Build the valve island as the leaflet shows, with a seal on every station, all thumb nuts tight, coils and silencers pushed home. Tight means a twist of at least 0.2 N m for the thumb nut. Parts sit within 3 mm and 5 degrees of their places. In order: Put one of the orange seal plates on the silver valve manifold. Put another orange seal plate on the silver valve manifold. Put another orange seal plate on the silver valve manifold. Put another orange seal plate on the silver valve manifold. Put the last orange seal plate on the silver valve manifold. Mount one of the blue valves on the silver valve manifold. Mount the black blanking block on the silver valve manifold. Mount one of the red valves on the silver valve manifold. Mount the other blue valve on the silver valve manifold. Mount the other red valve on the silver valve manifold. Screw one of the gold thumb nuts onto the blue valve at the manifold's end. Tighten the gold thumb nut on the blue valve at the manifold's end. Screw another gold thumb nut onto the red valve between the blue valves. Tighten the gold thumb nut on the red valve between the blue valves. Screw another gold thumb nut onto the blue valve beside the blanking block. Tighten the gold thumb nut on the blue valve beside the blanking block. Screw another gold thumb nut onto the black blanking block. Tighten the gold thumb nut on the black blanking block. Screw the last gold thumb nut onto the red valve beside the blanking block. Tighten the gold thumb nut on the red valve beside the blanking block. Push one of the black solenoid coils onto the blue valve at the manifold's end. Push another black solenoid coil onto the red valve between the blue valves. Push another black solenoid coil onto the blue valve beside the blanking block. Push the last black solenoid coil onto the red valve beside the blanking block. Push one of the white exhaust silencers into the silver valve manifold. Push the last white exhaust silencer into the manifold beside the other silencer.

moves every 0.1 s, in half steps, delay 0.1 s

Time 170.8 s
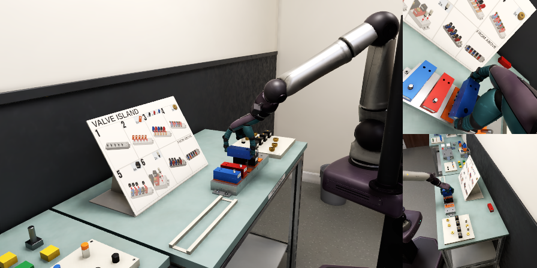C517 R530591501500600501413500550079t515500625i524593625m506594625r490543556l478542550e632496492

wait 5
R502500502
R500502502502500498500
R500506502
R500508500
R502510500
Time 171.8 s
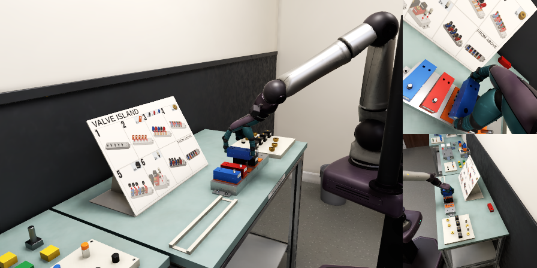C517 R529592501501600501413500550079t515500625i524593625m506594625r490543556l478542550e631496492

R502512500
R502512500
R502512500
R502512500
R504512501
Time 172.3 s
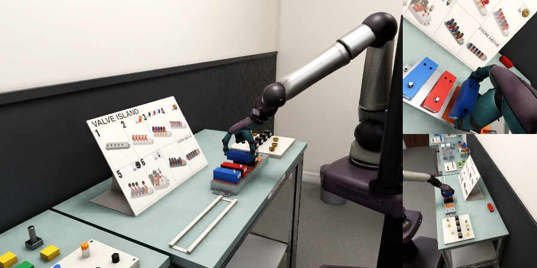C517 R529595501501600502413500550079t515500625i524593625m506594625r490543556l478542550e630496490

R504514501
R502514500
R502514500
R502512500
R502512500
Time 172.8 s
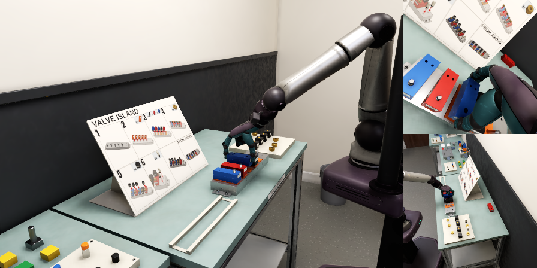C517 R530598501501600502413500550079t514500625i524593625m506594626r490543556l478542550e628497489

R502512500
R502512500
R502512500
R502512500
R502512500
